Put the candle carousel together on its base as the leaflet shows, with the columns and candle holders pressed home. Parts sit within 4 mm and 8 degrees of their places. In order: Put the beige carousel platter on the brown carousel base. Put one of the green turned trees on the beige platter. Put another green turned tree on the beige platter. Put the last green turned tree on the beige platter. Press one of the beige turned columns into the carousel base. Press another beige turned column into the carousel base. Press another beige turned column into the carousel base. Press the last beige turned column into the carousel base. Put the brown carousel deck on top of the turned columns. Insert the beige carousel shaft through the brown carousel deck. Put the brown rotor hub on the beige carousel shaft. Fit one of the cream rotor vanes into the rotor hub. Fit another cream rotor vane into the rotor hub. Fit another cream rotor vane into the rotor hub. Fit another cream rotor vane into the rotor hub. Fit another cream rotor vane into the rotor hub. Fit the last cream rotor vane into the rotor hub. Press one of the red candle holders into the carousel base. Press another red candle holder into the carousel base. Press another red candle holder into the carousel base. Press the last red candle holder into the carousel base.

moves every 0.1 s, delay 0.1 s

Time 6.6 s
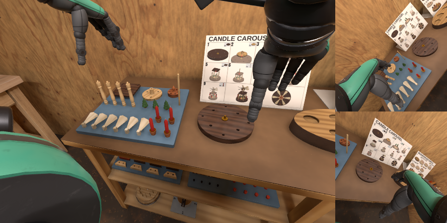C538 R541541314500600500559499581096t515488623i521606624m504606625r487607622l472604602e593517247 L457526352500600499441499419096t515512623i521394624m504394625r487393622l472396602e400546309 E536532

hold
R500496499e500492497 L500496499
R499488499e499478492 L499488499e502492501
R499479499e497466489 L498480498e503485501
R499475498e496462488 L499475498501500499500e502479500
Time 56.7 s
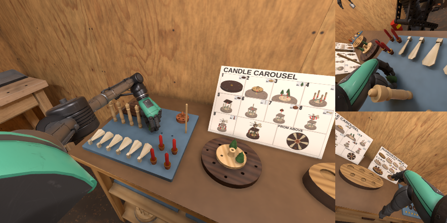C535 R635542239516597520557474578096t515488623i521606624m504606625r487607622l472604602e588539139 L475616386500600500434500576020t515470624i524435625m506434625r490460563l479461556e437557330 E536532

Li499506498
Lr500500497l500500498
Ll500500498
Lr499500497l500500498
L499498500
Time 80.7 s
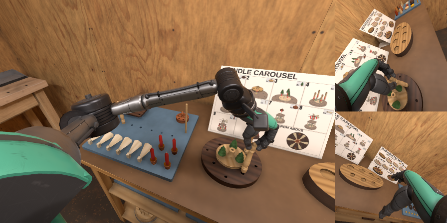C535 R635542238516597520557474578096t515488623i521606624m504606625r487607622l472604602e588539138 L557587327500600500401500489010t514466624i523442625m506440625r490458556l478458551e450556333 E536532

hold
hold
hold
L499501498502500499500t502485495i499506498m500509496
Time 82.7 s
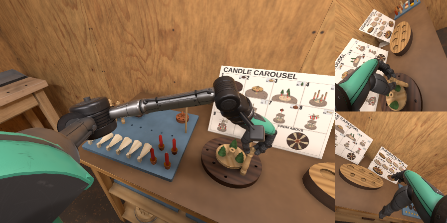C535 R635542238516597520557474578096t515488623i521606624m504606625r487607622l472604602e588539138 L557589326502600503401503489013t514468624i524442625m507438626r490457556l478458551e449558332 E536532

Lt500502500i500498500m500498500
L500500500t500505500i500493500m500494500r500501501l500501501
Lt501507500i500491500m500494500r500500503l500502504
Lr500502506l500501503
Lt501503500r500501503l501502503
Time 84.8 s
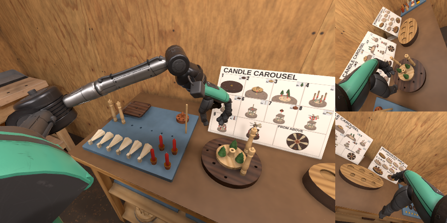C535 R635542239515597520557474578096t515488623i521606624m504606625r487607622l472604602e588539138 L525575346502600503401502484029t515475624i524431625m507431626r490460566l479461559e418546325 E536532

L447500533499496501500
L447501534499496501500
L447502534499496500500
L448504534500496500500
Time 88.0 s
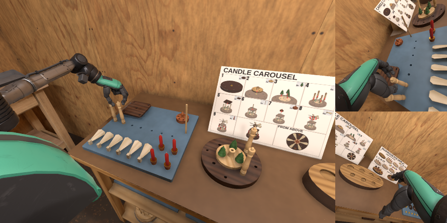C535 R635542239516597520557474578096t515488623i521606624m504606625r487607622l472604602e588539138 L439591402500600500407500464023t515472624i524434625m507435625r490460566l479461559e403539314 E536532

Lt501495499i499502500m500502500r500500499l500500499
Lt500499500i500501500m500501500r500500501l500500501
Lt500497500i500506500m500505500
Li500505500m500505500r500500501l500500501
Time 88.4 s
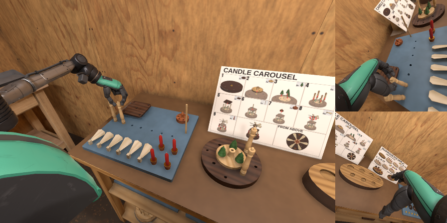C535 R635542239516597520557474578096t515488623i521606624m504606625r487607622l472604602e588539138 L439591402500600500407500464016t515468624i524437626m507438625r490460566l479461560e403539314 E536532

Lt500496500i500505500m500504500
Lt500498499i500501499m500501499r500500499l500500499
Lt501493498i499502499m500502499r500500497l501500498
Lt501492497m499502498l501500497
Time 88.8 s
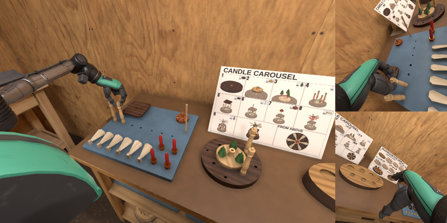C535 R635542239516597520557474578096t515488623i521606624m504606625r487607622l472604602e588539138 L439591402500600500407500464012t515467624i524441625m507439625r490460565l478461559e403539314 E536532

Li499504499m499504499r500500497
L500498500t500494499r500500497l501500497
L500490500m500504499r500500497
L501482499r500500497l501499497
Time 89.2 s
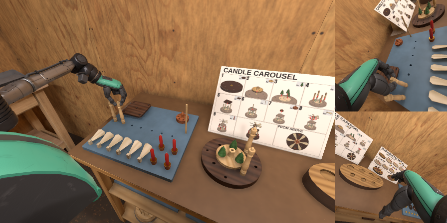C535 R635542239516597520557474578096t515488623i521606624m504606625r487607622l472604602e588539138 L439590402500600500407500464011t515467624i523441625m506440625r490460562l479461556e403539314 E536532

L510477494t500493498i500503499r500500497
L521477489
L535480482r499499498l500500498
L547484477
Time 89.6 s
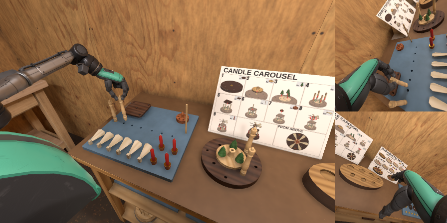C535 R635542239516597520557474578096t515488623i521606624m504606625r487607622l472604602e588539138 L448580397500600500407500464010t515466624i524442625m506440625r491460559l479460554e401535312 E536532

L553489474
L556493472t500493498i499503499r500499498l500499499
L557496472t500491497m500504498
L558498473t500490497i499504499m500505498l500499499
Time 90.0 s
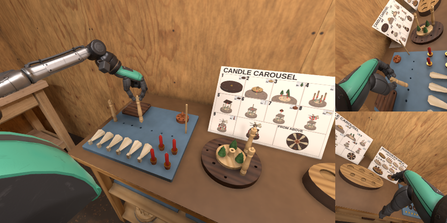C535 R635542239516597520557474578096t515488623i521606624m504606625r487607622l472604602e588539138 L472577385500600500407500464010t515466624i524442625m506440625r490459557l479459552e400535311 E536532

L558500474t500492498i499503499m500504498r500499499l500499499
L558501474t500494498e514512515
L558502475r500498499e520512518
L559502476
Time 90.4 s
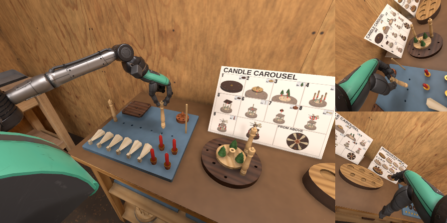C535 R635542239516597520557474578096t515488623i521606624m504606625r487607622l472604602e588539138 L497577374500600500407500465010t515466624i524442625m506440625r490458556l478459551e407540318 E536532

L559505476500499500500i500502499m500503499
L559505477
L560505479500500499500
L559506481
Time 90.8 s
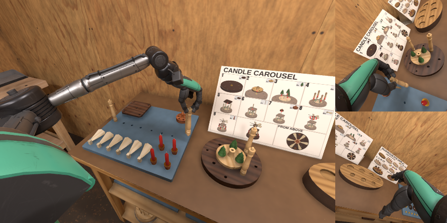C535 R635542239516597520557474578096t515488623i521606624m504606625r487607622l472604602e588539138 L523579364500600500407500464010t515466624i524441625m506440625r490457556l478458551e423548327 E536532

L555508485e544511515
L549508490t500492498i499504499m500505498e541507512
L537507496t500491498
L524506500
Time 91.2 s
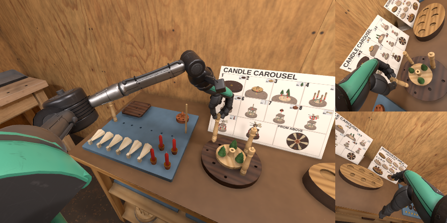C535 R635542238515597520557474578096t515488623i521606624m504606625r487607622l472604602e588539138 L544582359500600499407500464010t515466624i524442625m506440625r490457556l478458551e440552333 E536532

L511503502t500491497
L503501501t500493498i499503499
Lt499495498m500504498
hold
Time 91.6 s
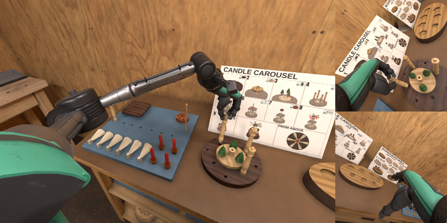C535 R635542238516597520557474578096t515488623i521606624m504606625r487607622l472604602e588539138 L547583359500600500407500464010t515466624i524441625m506440625r490457556l478458551e444552333 E536532

L499501500
L500505500t500493498i500502499
L500508500
L500510500
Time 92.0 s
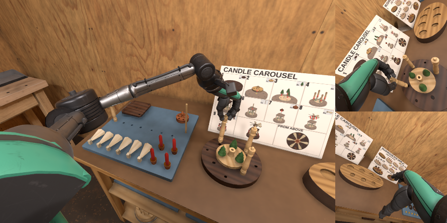C535 R635542238516597520557474578096t515488623i521606624m504606625r487607622l472604602e588539138 L547585359500600500407500464010t515466624i524442625m506440625r490457556l478458551e443553333 E536532

L500509500
hold
hold
L500500499
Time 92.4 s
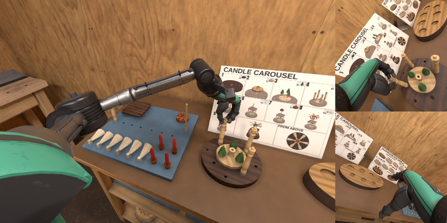C535 R635542238516597520557474578096t515488623i521606624m504606625r487607622l472604602e588539138 L547588359500600500407500464010t515466624i524442625m506440625r490457556l478458551e443554332 E536532

hold
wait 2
L499501499t501490497i499504499m500506498r499500501
L498503498501500499500t501488496i499505499m500507497r499500500
L499507499
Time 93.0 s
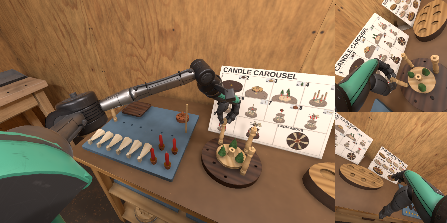C535 R635542238516597520557474578096t515488623i521606624m504606625r487607622l472604602e588539138 L547588359501600500407501464010t515466624i524442625m506440625r490457556l478458551e442554332 E536532

L500508500501500500500t501488496
L500506500t501487496i498505498
Lt501485496i498506498m499508497
L499502500t502484494i498507497m499509496
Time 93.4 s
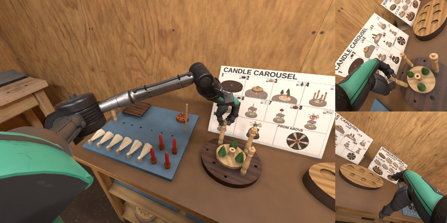C535 R635542239516597521557474578096t515488623i521606624m504606625r487607622l472604602e588539139 L547590359502600502407502464009t515465624i523442625m506440625r490457556l478459551e442555332 E536532

L499499500t502483494m499510496
hold
Li499508497
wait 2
Lt501490497i499505499m500507498
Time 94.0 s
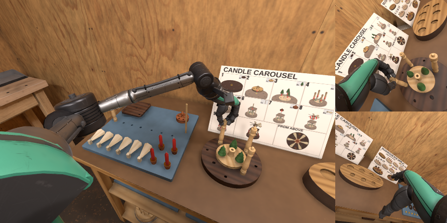C535 R635542238516597520557474578096t515488623i521606624m504606625r487607622l472604602e588539139 L547589358501600501407501464010t515465624i524442625m506439625r490457556l478459551e442555332 E536532

L500499500t500497499i499501500m500502499
Lt500501500i500499500m500499500
Lt500501500i500499500
Lt500502500i500498500m500498500
Lt500502500i500497500m500498500
Lt500506500i500493500m500494500r500501501l500501501
Lt500507500i500491500m500493500r500500503l501502503
Li500494500m501495500r500501505l501502505
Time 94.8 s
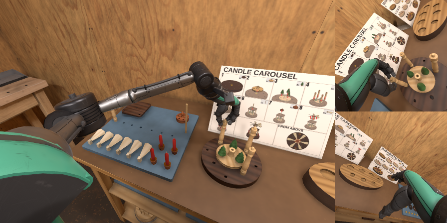C535 R635542238516597520557474578096t515488623i521606624m504606625r487607622l472604602e588539138 L547589359501600501407501464022t515471624i524434625m506433625r490458557l478460552e442554332 E536532

Lr500501503
Lt501502500r500502506
L500498500l500500502
L500495500t500501501r500501504
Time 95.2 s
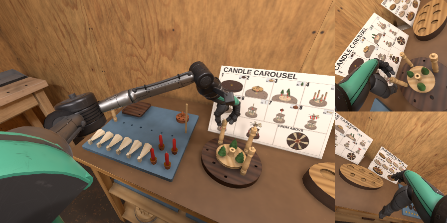C535 R635542238516597520557474578096t515488623i521606624m504606625r487607622l472604602e588539138 L547589359501600501407501464028t515475624i524432625m506431625r490459564l479461556e442554332 E536532

L500487500r500500502l500500502
L498480500
L492477503r500500501l501500502
L482477507
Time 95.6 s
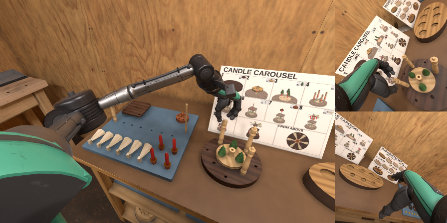C535 R635542238515597520557474578096t515488623i521606624m504606625r487607622l472604602e588539138 L546582359501600501407501464029t515475625i524432625m506431625r490459565l478461558e441552333 E536532

L467481513500499500500
L454485518
L445490521499499500500
L441494523e457485484
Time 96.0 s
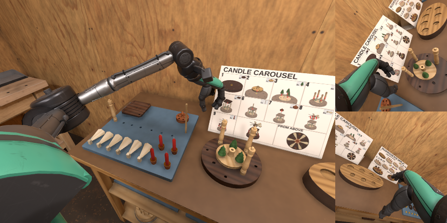C535 R635542238515597521557474578096t515488623i521606624m504606625r487607622l472604602e588539138 L527575366501600501407502463029t515475625i524432625m506431625r490460566l479461559e427548329 E536532

L441497523499499501500
L441498523
L441501522500499501500
L441501523500498500500
